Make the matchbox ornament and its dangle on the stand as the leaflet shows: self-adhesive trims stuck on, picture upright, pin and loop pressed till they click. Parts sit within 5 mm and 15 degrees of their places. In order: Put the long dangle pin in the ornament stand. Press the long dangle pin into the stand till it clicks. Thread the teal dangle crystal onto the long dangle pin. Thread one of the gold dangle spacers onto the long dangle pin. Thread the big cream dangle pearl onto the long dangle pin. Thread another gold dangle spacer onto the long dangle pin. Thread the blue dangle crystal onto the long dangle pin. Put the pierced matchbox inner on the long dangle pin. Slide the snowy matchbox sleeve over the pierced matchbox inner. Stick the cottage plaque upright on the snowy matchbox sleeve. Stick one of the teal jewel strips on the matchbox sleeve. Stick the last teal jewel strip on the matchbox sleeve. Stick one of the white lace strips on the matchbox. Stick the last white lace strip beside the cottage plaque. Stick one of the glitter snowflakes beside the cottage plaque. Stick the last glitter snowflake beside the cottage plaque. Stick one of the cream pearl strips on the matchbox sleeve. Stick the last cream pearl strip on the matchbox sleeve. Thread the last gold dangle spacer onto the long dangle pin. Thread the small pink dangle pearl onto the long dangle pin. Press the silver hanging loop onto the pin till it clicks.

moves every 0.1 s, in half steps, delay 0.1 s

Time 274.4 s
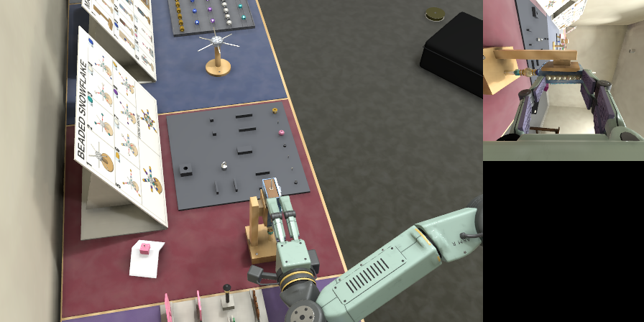C549 R516742420483509598499400509063e606706393

hold
R499500502
hold
R499500502
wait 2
R499500502500500500514
R499500502500500500505
hold
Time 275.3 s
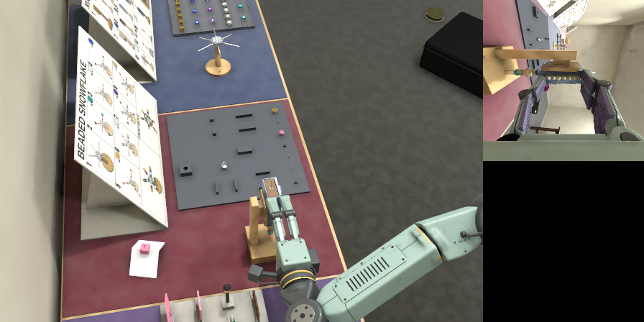C549 R516742421483510598499400510065e606706393

hold
hold
hold
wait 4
R501502498
hold
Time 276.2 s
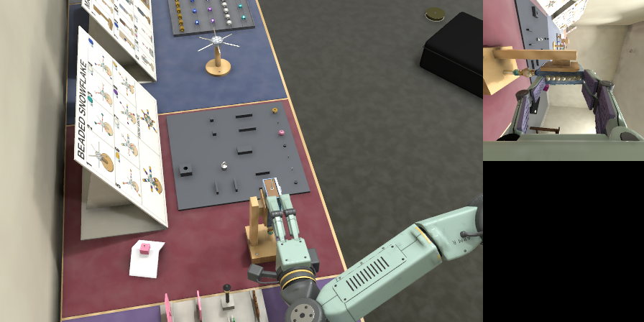C549 R516742421483509598499400509068e606706393

R501502496
R501502498
hold
hold
hold
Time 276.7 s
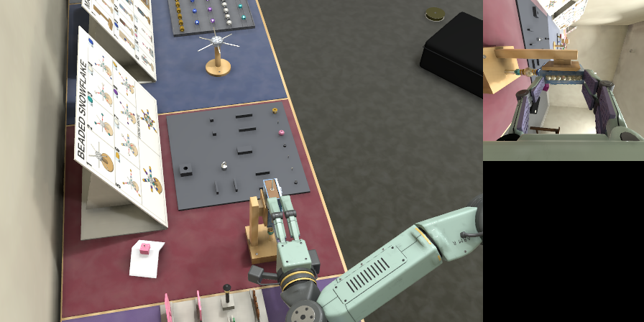C549 R516742420483510598499400509069e606706393

hold
hold
R501498492
R504498478
R506496455
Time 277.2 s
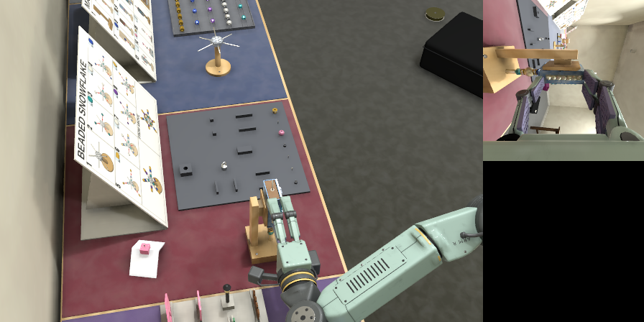C549 R517742418483510598499400510069e606706392

R512494440498500499500
R520496448492500499500
R527502474484500496460
R534512511474500495460e518478554
R540516536468500494460
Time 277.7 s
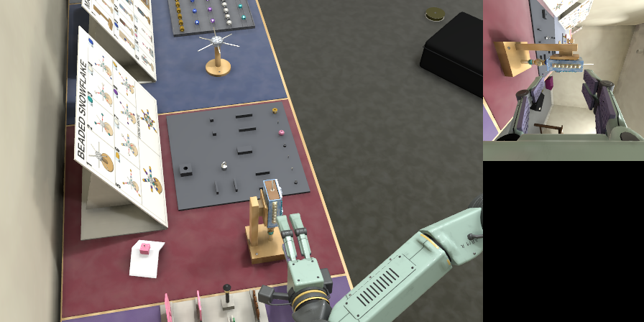C549 R522742409482520596496402520065e607702394

R543518550464502495460
R543518550462502494464
R545518549462502494500
R545518549462500492500
R544516549462500492500
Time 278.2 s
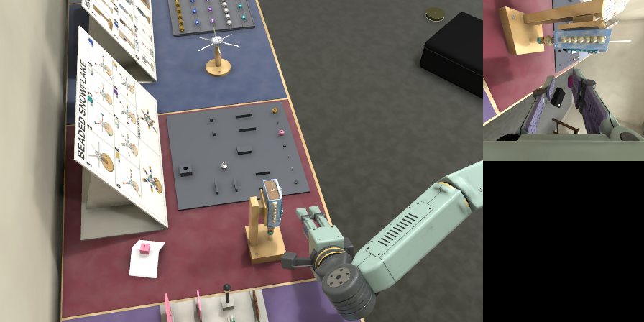C549 R534747422485552584491414551023e619695417

R544516549462500492500
R545518549462502494500
R545518549462502494500
R544518549462500492500
R544518549462500492500
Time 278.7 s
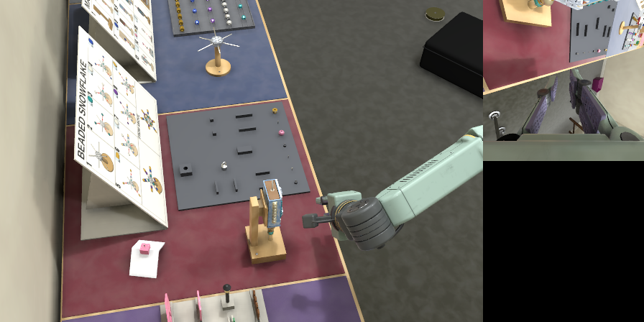C549 R546751435489578562486437576022e634695435

R544518549462500494500
R544516547462500494500
R546516547464500493500
R544516547464500493500
R544516549462500492500
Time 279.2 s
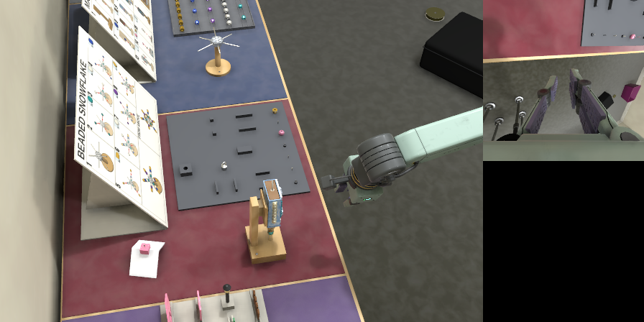C549 R557756447494594533483467593022e649700447

R544516547462500492500
R542516546464502493500
R538514540468502494500
R529510530475500497500
R520508520484500498500
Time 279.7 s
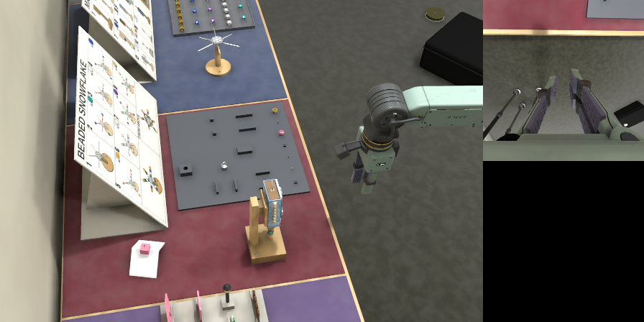C549 R568759458499600503483497598022e658707453

hold
R503502503
hold
hold
B500499500
B502496500
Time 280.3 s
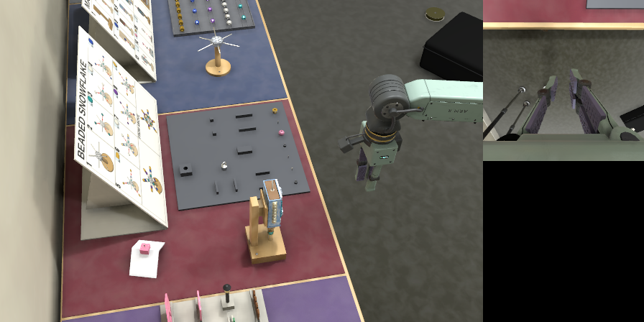C549 R569760459500600500483500599022e659708454

B504491500
B507485500
B509479500
B512475500
R500500500 B513471500
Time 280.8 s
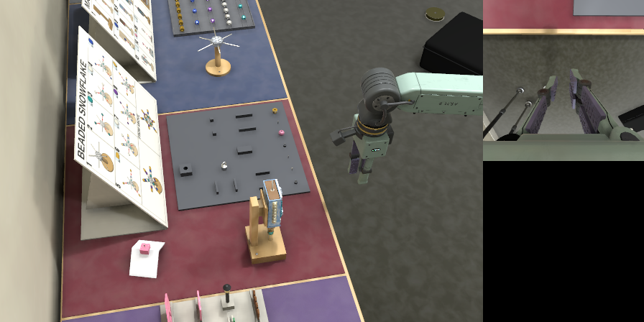C549 R563759467499600500483500599022e653708461

B515468500
B516464500
B518461500
B519458500
B519457500
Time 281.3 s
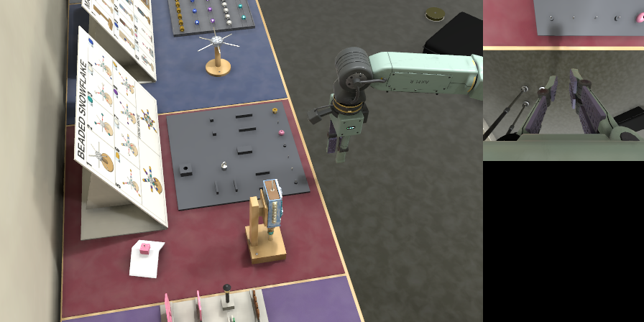C549 R551760484500600500483500599022e641708478

B520455500
B520454500
B520455500
B520457500
B519459500
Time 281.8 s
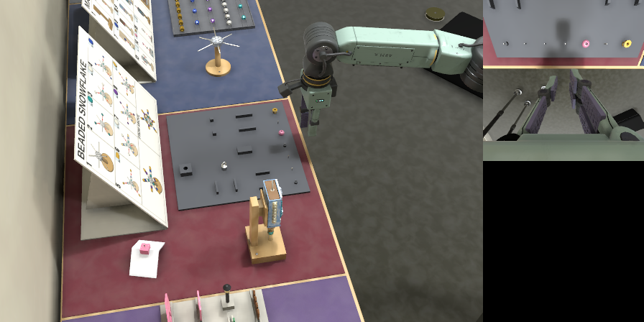C549 R537759505500600500483500599022e627708500

B518461499
B517462499
B516465500
B514470500
B512473500
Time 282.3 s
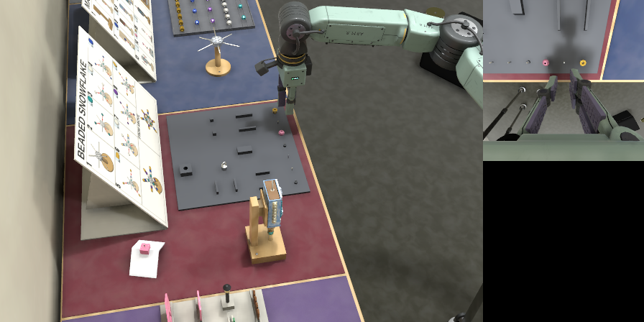C549 R525760523500600500483500599022e615708517

B510478500
B508482500
B505488500
B503493500
hold
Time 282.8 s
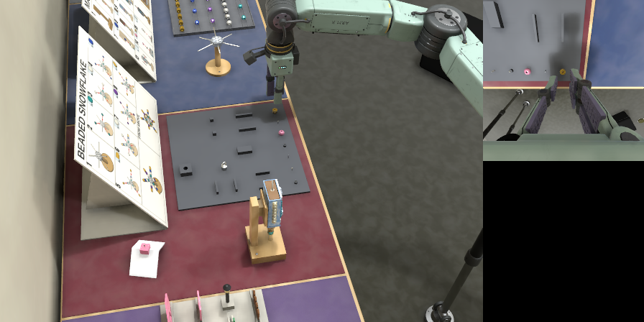C549 R520760530500600500483500599022e610708524

hold
hold
hold
hold
R499510497
R499522497
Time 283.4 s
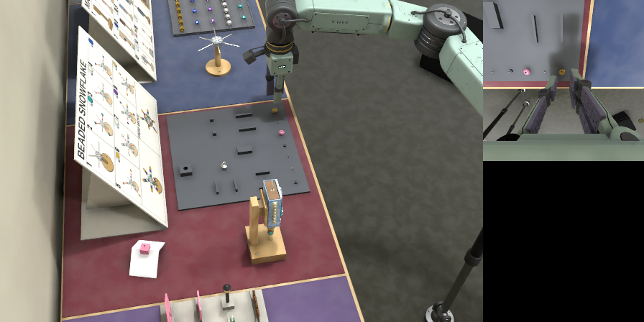C549 R520760530500600500483500599022e610708525

R499528497
R499526497
R501516498
hold
R500500500
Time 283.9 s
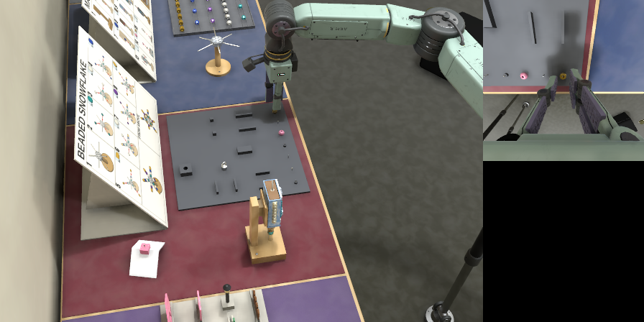C549 R520765530500600500483500599022e610711525

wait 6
R500498500
hold
hold
hold
R500510500
R501518498
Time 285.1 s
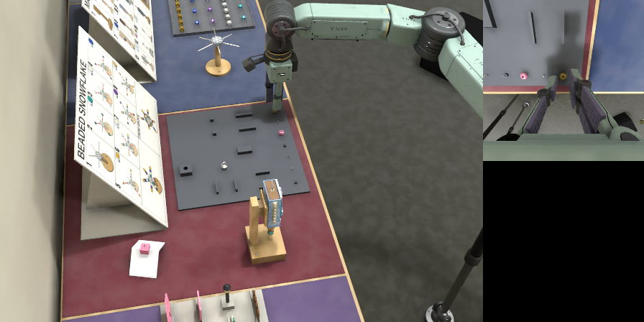C549 R520765529500600500483500599022e610711525

R501526498
R498524499
R498518499
R500510500
hold
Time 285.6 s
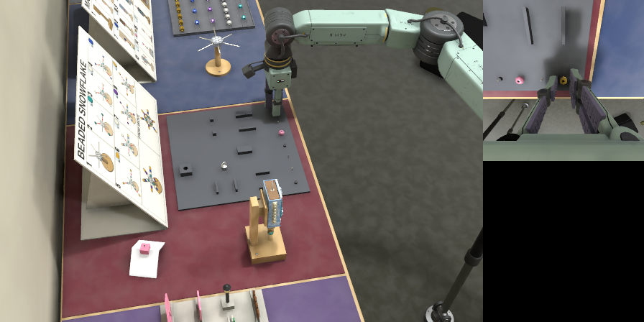C549 R519770529500600500483500599022e610713525

R500502500
R500500500500500500488
R500500500
hold
hold
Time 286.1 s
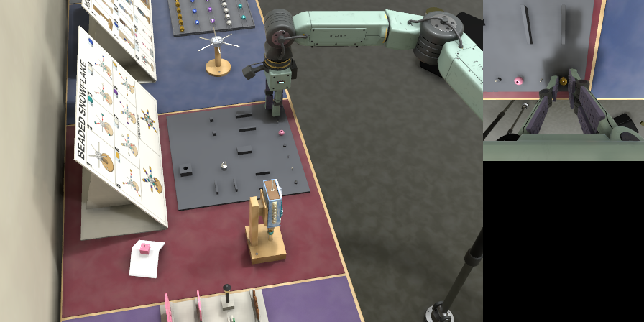C549 R520771529500600500483500599010e610713525

hold
R500500500500500500497
hold
hold
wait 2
R500492500
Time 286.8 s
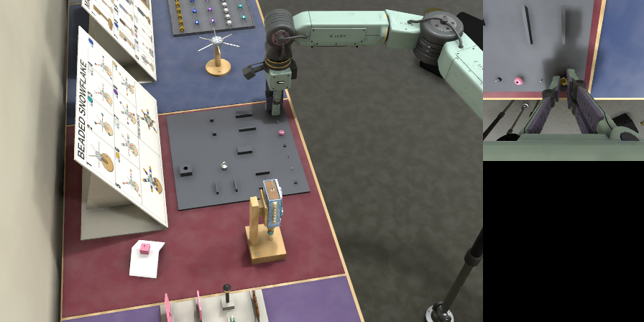C549 R520771529500600500483500599010e610713525

R500482500
R500466496
R499454485
R497446456
R497446428
